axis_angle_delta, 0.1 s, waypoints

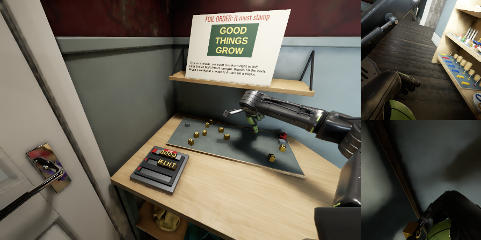R 443 -617 920, -32 -40 -86, 78 -63 0, 10, tips 21 28 124, 15 62 126, 7 44 63, -10 41 57, -22 41 51. L -62 380 401, -65 52 -56, 66 75 -7, 96, tips 15 12 123, 21 -106 124, 4 -106 125, -13 -107 122, -28 -104 102. Base. Head -26 31. Camera 101 -42 1297, 77 -38 -51, -44 -90 0

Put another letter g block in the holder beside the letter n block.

right position: -0.1 8.0 1.5; rotation: 0.03 0.97 -0.22 0.2; gripper: 0.0; thumb: -0.4 1.4 -0.4; index: 0.2 -1.4 -0.5; middle: 0.0 0.1 -0.1; ring: -0.1 0.1 -0.1; little: 0.0 0.1 -0.1
left position: 0.0 0.1 -0.1; rotation: 0.45 -0.89 -0.05 0.3
base: 0.0 0.0 0.0
head: 0.3 0.0
